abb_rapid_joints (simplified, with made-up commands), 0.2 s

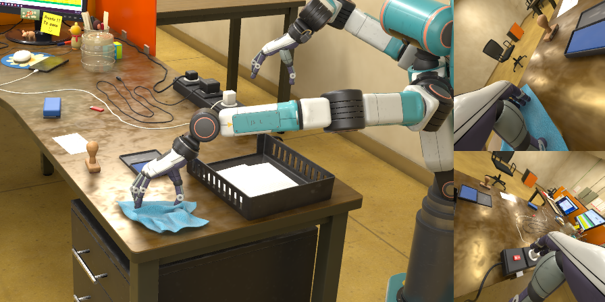R joints 127 14 -82 102 -105 97 -93, 546 79 171, 0 0 -100, 100 0 0, 93, tips 15 -10 122, 21 103 119, 4 105 123, -13 105 119, -28 101 98. L joints -51 123 46 48 104 -45 3, 692 633 15, -6 17 -98, -96 -28 1, 75, tips 15 -2 122, 21 -93 122, 4 -93 123, -13 -93 119, -28 -92 103. Torso joints 144. Camera 167 2120 858, 22 -89 -41, -96 -26 5
T_ROB_R: MoveAbsJ [127.2,13.7,-82.1,102.4,-104.6,97.2,-93.3], v10, fine, tool0;
T_ROB_R: g_MoveTo 93.1;
T_ROB_R: Set_thumb [14.8,-9.7,122.0];
T_ROB_R: Set_index [21.3,103.4,119.1];
T_ROB_R: Set_middle [3.9,105.1,122.9];
T_ROB_R: Set_ring [-12.6,105.4,119.5];
T_ROB_R: Set_little [-28.4,101.5,98.4];
T_ROB_L: MoveAbsJ [-50.9,123.0,46.5,47.8,103.5,-44.6,2.6], v10, fine, tool0;
T_ROB_L: g_MoveTo 75.1;
T_ROB_L: Set_thumb [14.6,-2.4,121.9];
T_ROB_L: Set_index [21.0,-92.5,122.1];
T_ROB_L: Set_middle [3.8,-92.5,122.7];
T_ROB_L: Set_ring [-12.6,-93.1,119.4];
T_ROB_L: Set_little [-27.7,-92.3,103.0];
Set_torso [143.7];

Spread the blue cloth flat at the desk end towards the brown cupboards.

T_ROB_R: MoveAbsJ [127.2,13.7,-82.1,102.3,-104.6,97.2,-93.4], v10, fine, tool0;
T_ROB_L: MoveAbsJ [-51.4,123.1,46.5,47.5,103.8,-44.6,2.4], v10, fine, tool0;
T_ROB_L: g_MoveTo 74.7;
T_ROB_L: Set_thumb [14.8,-3.0,121.9];
T_ROB_L: Set_index [21.1,-92.6,122.3];
T_ROB_L: Set_middle [3.8,-92.7,122.7];
T_ROB_L: Set_ring [-12.6,-93.3,119.3];
T_ROB_L: Set_little [-27.7,-91.6,102.8];
